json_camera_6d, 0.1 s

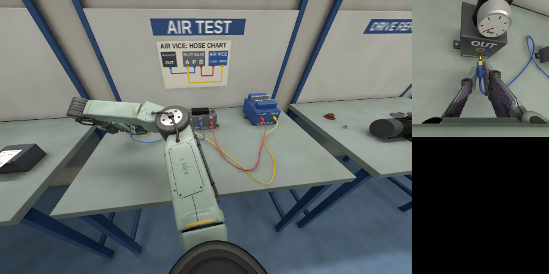R -394 -34 714, 15 25 96, 96 -27 -8, 13. Base. Head 11 40. Camera 512, 0 -77 -64
{"arm": {"position": [-0.394, -0.034, 0.714], "rotation": [-0.243, -0.929, 0.278, 0.958, -0.274, -0.079], "gripper": 0.013}, "base": [0.000, 0.000, 0.000], "head": [0.196, 0.699]}

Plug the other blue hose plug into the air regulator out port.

{"arm": {"position": [-0.396, -0.043, 0.723], "rotation": [-0.243, -0.930, 0.274, 0.959, -0.274, -0.078], "gripper": 0.000}, "base": [0.000, 0.000, 0.000], "head": [0.198, 0.699]}
